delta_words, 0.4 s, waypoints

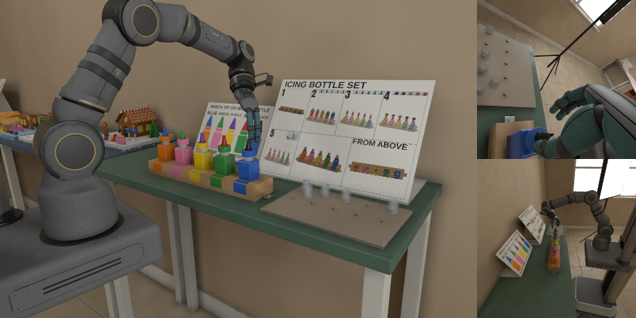R 26 179 823, 0 100 0, 9 0 -100, 41, tips 13 13 104, 20 66 106, 5 66 105. Base. Camera 329, -1 28 96, 100 4 0

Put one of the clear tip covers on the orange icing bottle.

R right 71 down 13 near 11 ccw 43 close 1t499499500i501500500m500500500 B500500500
